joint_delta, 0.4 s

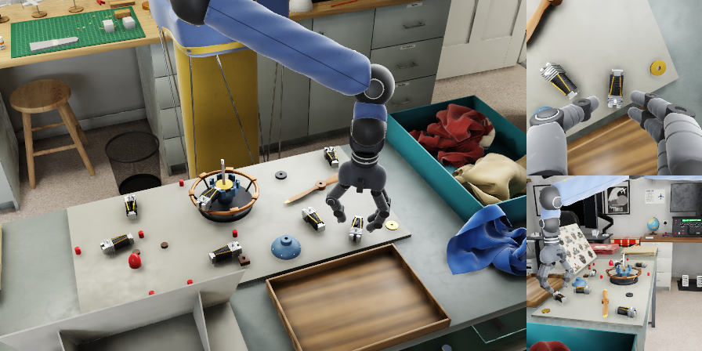R joints 98 3 -119 62 -68 20 95, 933 46 77, 0 0 -100, 57 82 0, 49, tips 0 -36 176, 15 35 178, -15 35 178. Torso joints 729. Base. Camera 1808 -508 1014, -74 26 -62, 35 94 -1

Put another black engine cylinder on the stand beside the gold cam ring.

R492496486499517500512499t500500500i500500500m500500500 T498 B500500500
